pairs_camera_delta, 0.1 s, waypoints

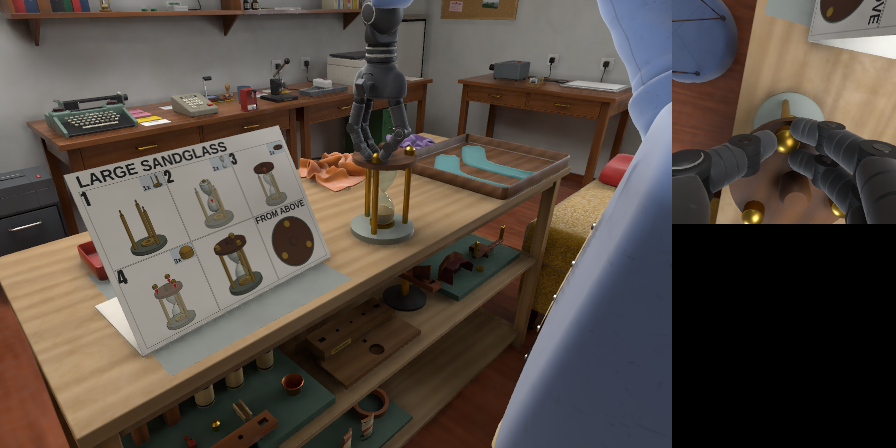R 88 -154 946, 1 90 44, -81 -25 53, 10, tips 0 -18 176, 15 15 177, -15 15 177. Base. Camera 493, -1 -90 -44

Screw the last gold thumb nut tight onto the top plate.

position x=-1 y=+2 z=+1 rotation rx=+0.1 ry=+0.0 rz=+0.0 grip=+8 thumb thumb_x=+0 thumb_y=-4 thumb_z=+0 index index_x=+0 index_y=+3 index_z=+0 middle middle_x=+0 middle_y=+5 middle_z=+0 | base forward=+0 left=+0 turn_left=+0.0
